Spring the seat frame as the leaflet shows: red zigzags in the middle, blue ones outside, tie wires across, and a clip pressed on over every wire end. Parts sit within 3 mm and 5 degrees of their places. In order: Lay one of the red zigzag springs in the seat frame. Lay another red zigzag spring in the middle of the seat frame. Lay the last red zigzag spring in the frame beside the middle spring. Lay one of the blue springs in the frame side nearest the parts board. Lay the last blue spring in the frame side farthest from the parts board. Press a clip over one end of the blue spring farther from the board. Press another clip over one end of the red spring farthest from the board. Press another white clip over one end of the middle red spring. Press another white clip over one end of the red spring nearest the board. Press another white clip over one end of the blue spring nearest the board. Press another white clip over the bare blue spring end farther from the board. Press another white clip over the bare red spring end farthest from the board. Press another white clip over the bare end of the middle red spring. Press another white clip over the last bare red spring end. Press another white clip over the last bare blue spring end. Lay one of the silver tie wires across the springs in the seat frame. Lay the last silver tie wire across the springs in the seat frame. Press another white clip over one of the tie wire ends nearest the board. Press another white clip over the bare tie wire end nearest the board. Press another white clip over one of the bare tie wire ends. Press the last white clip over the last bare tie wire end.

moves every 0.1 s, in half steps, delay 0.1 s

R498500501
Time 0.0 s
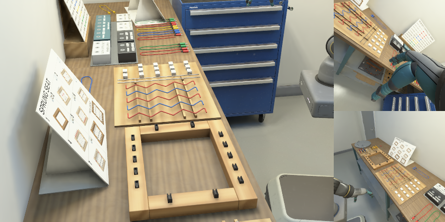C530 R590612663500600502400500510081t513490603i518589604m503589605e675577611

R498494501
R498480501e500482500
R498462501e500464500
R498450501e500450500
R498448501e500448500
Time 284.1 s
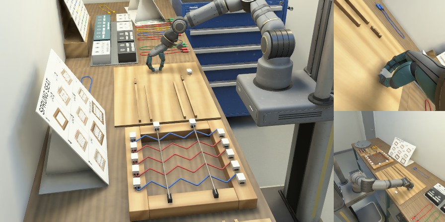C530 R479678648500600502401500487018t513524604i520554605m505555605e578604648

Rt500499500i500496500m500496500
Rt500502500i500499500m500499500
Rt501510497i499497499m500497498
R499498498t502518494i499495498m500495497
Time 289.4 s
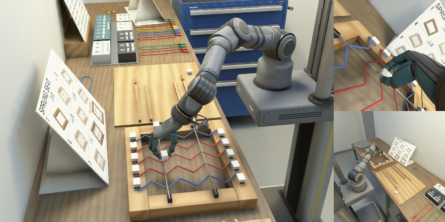C530 R489666474499600502401499486014t512526604i520552605m505552605e546607551

hold
B500501500
Rt503517494 B500508500
B500522500
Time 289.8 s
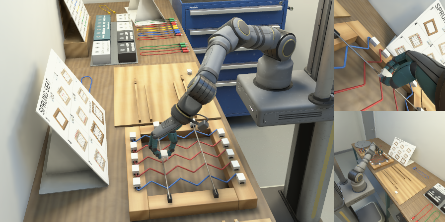C530 R489665474499600502401499486014t512526604i520552605m505552605e546607551

B501538500
B501549500
B501555500
B501555500
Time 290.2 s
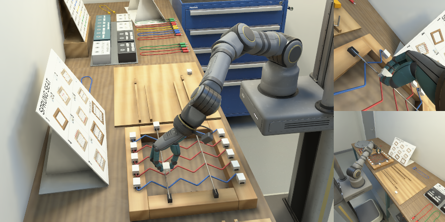C530 R491665456499600502401499486014t513526604i520552605m505552605e548607537

B501549500
B500539500
B500525500
hold
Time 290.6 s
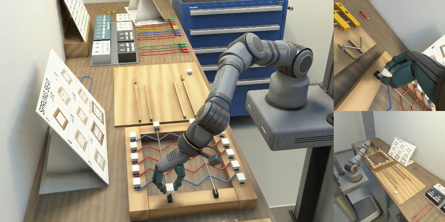C530 R493666437499600502401499486014t513526604i520552605m505552605e550606516

hold
hold
hold
hold
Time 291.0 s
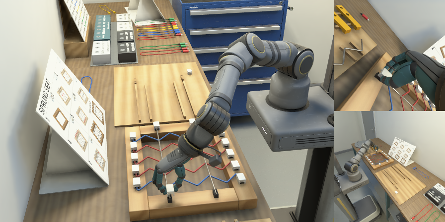C530 R493665437499600502401499486014t513526604i520552605m505552605e551606514

hold
hold
R499500503
R497504504
R496508504499498503500
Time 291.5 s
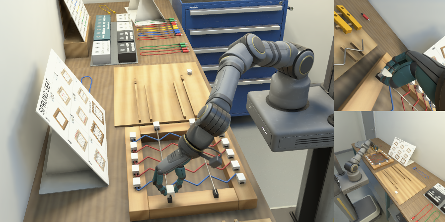C530 R494665436499600502401499486014t513526604i520552605m505552605e551607513

R496510504
R497512504500498504500
R499512503499500503500
R501512502
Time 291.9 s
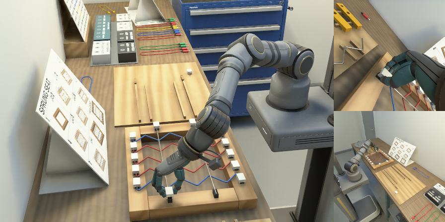C530 R493667437497600502401497485014t513526604i520552605m505552605e550607514

R500510500
R500510500
R498510501
R499508503
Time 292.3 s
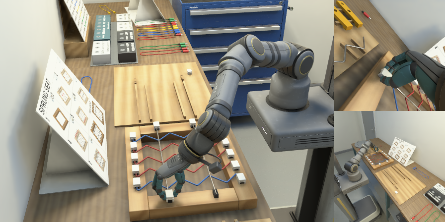C530 R493670436497600501401497485014t513526604i520552605m505552605e550607514

R499508503
R499508503
hold
R499506503
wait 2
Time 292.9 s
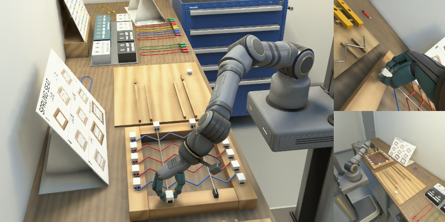C530 R493670437496600501401496485014t513526604i520552605m505552604e550608513

R499498503t500510497i499494498m500495498
R500490504t500502500i500499500m500499500
R498482514t500499500i500501500m500501500
R496474531t500499500i500502500m500501500
R494470559t500498500i500502500m500502500
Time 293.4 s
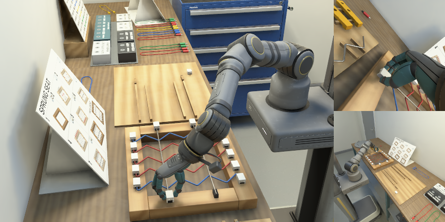C530 R493669437497600501401497485017t514524604i520553605m506553605e550607514

R495470583t500498500i500503500m500503500
R495476606t500495500i500506500m500506500e495430588
R495480623t499495500m500506500
R496486634i500504500
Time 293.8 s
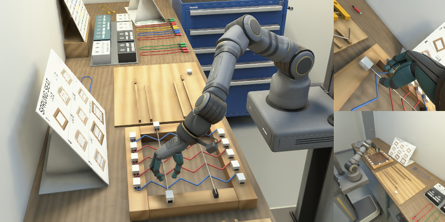C530 R492664452496600501401496485024t514521604i520558605m506557605e549596525

R497490638
R498492640i500501500
R499492641e541442582
R501494640e547448577
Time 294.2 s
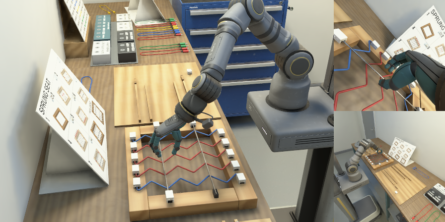C530 R491663475496600501401496485030t513518604i520560605m506560605e553584541

R504494641501502497500
R505496639
R505496640
R507498640
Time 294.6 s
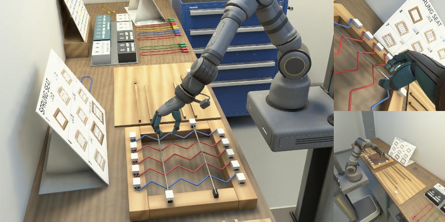C530 R492662499497600501401497486030t513518604i520561605m506561605e562575553

R507498640
R510500640501500497500
R512500640e554484531
R514500640e548490538
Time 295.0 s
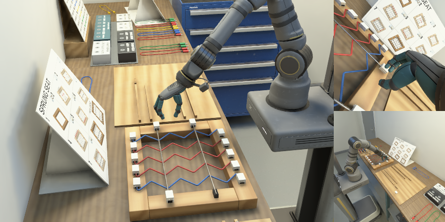C530 R493661524497600501401498486030t513518604i520561605m506561605e574569558

R516500640502502499500e542496553
R516500640502502499500e539504570
R516502640e540516589
R519502640e546528605
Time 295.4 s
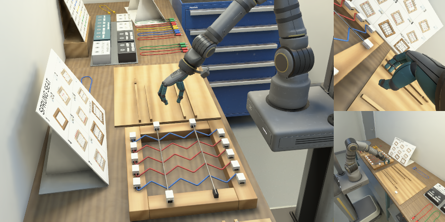C530 R496662547498600501401498486030t513518604i520561605m506561605e582568567

R519502640
R520502638502502499500
R522504637
R523504636
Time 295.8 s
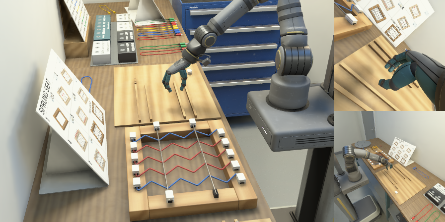C530 R499662571498600501401498487030t513518604i520561605m506561605e590574585

R523504636
R525508635
R525510635
R527512634501502497500e547576555
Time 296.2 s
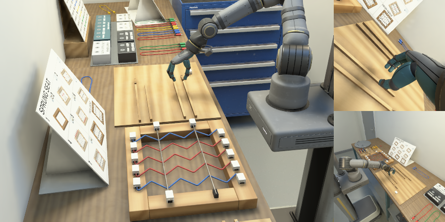C530 R504663595498600502401499487030t513518604i520561605m506561605e601585600

R530512635
R530516635
R531518632
R531522623
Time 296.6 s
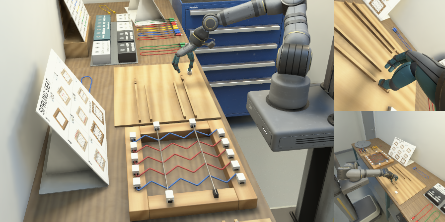C530 R509665618499600502401499488030t513518604i520561605m506561605e609598609

R528524609
R524528589
R519530569
R513528543
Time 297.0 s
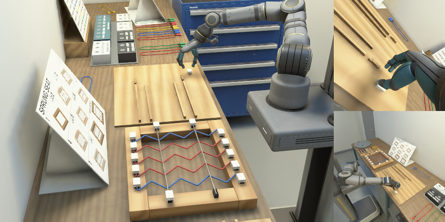C530 R514670637499600502401500488030t513518604i520561605m506561605e611608613

R507524523
R502514508
hold
hold
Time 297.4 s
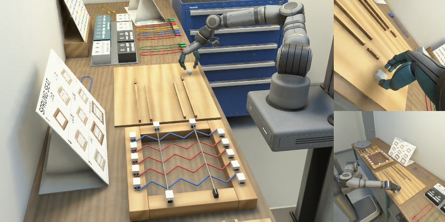C530 R515673641499600502401500488030t513518604i520561605m506561605e611612614

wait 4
R498500496
hold
hold
hold
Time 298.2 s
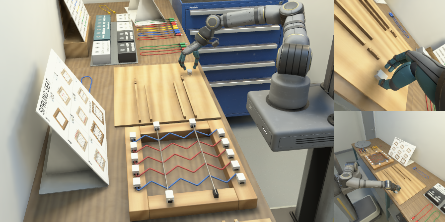C530 R515674641499600502401500488030t513518604i520561605m506561605e611611614

R497506499
R497510499
R497518499e498516505
R497520499500498500500
R497516499
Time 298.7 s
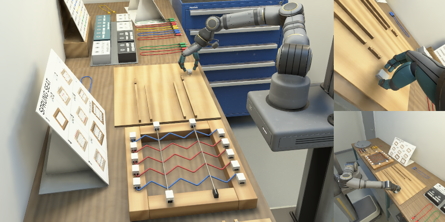C530 R515676641499600502401500488030t513518604i520561605m506561605e611612614

R497512499
hold
hold
hold
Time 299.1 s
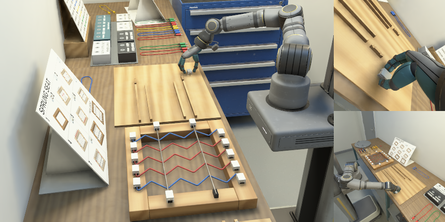C530 R515678641499600502401500487030t513518604i520561605m506561605e610614615

hold
hold
Rt500505500i500495500m500495500
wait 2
Rt500504500i500495500m500495500
Rt500503500i500495500m500495500
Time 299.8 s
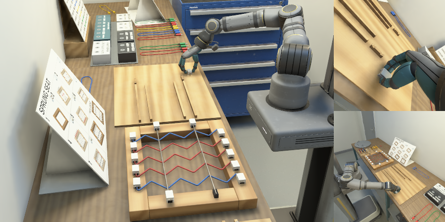C530 R515678641499600502401500487021t513522604i520556605m506556605e610614615

Rt500503500i500495500
Rt500499500i500495500m500499500
Rt500506498i499498499m500498499
Rt501514496i499495498m499495498
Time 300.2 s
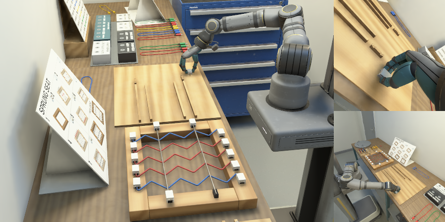C530 R515678641499600502401500487017t513523605i521552606m506553605e610614615

Rt502520493i498493497m499492496
Rt502518494
Ri498491497m500491496
R499496498
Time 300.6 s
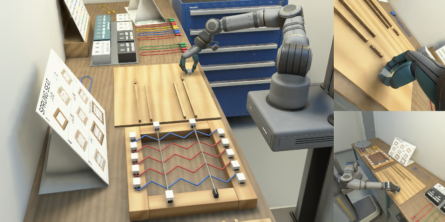C530 R515678641499600502401500487014t513526604i520552605m505552605e610614615

R499490498
R498478496
R494466492
R487456478
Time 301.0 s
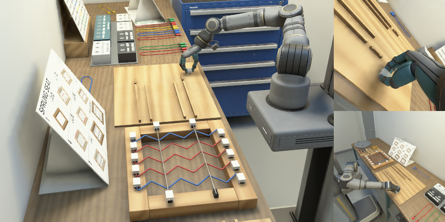C530 R515676641499600502401500487014t513526604i519552605m506552605e611614615

R478450457
R469450433
R461456410
R458462394e481448480
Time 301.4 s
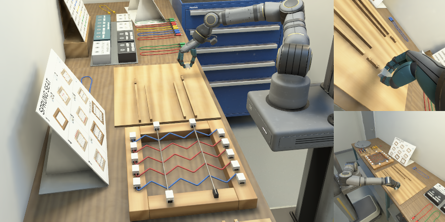C530 R511667633499600502401500487014t513526604i519552605m506552605e609605612

R457468383
R459474377
R461478374
R465480372
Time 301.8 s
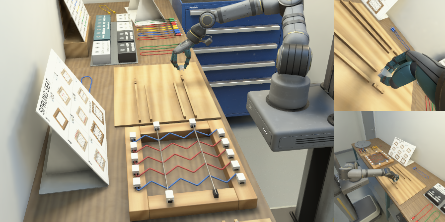C530 R504662615499600502401500487014t513526604i519552605m506552605e606597609

R469482370
R469484368e455440451
R471488367498500501500
R476490367
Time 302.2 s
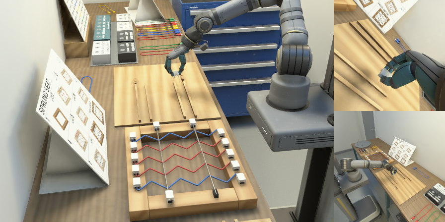C530 R499659593500600502401500487014t513526604i519552605m506552605e598586601

R480492367
R485492367
R486492366
R491494366
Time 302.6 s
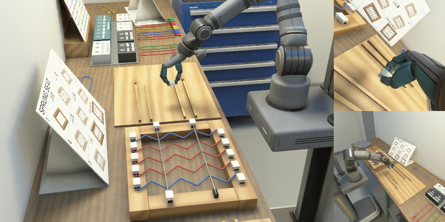C530 R495657570499600502401500487014t513526604i519552605m506552605e590575588

R493494365e465466408
R497496365e471474411
R500496366e474482417
R503496369e478490426
